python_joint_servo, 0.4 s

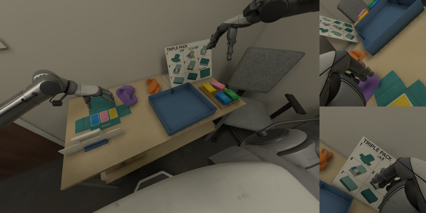R joints 23 130 -18 129 103 -42 38, 497 -456 368, 0 0 -100, 100 0 0, 104, tips 9 -10 133, 25 112 135, 7 113 135, -11 113 131. L joints 53 56 -47 113 90 -63 -28, 607 141 129, 10 -3 -99, -7 100 -4, 104, tips 9 10 133, 25 -112 135, 6 -113 135, -11 -113 131. Torso joints 673. Base. Camera 125 -28 586, 59 -23 -78, -36 -93 0
right.servo_j([0.397, 2.276, -0.317, 2.246, 1.803, -0.728, 0.672])
right.gripper.move(0.104)
right.move_thumb(0.009, -0.010, 0.133)
right.move_index(0.025, 0.112, 0.135)
right.move_middle(0.007, 0.113, 0.135)
right.move_ring(-0.011, 0.113, 0.131)
left.servo_j([0.920, 0.976, -0.818, 1.972, 1.568, -1.092, -0.494])
left.gripper.move(0.104)
left.move_thumb(0.009, 0.010, 0.133)
left.move_index(0.025, -0.112, 0.135)
left.move_middle(0.006, -0.113, 0.135)
left.move_ring(-0.011, -0.113, 0.131)
torso.move(0.673)
base.move(0.000, 0.000, 0.000)

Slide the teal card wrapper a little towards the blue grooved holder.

right.servo_j([0.396, 2.275, -0.316, 2.246, 1.802, -0.728, 0.672])
left.servo_j([0.930, 1.005, -0.807, 1.957, 1.675, -1.162, -0.485])
